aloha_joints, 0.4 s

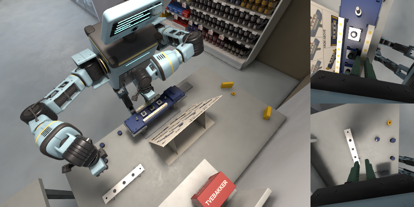R joints 129 67 -90 90 -85 101 -67, 505 -459 243, 0 0 -100, -100 0 0, 18. L joints 133 -2 -97 103 -76 79 13, 345 -91 189, 1 0 -100, -100 1 -1, 13. Torso joints 407. Base. Camera 773 -331 887, -46 32 -83, 64 76 -7
[2.325, -0.038, -1.700, 1.803, -1.329, 1.380, 0.224, 0.12, 2.246, 1.175, -1.578, 1.565, -1.488, 1.761, -1.170, 0.16, 0.407, 0.000, 0.000, 0.000]

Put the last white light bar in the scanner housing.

[2.301, -0.050, -1.724, 1.804, -1.357, 1.359, 0.235, 0.00, 2.246, 1.175, -1.578, 1.565, -1.488, 1.761, -1.169, 0.16, 0.407, 0.000, 0.000, 0.000]
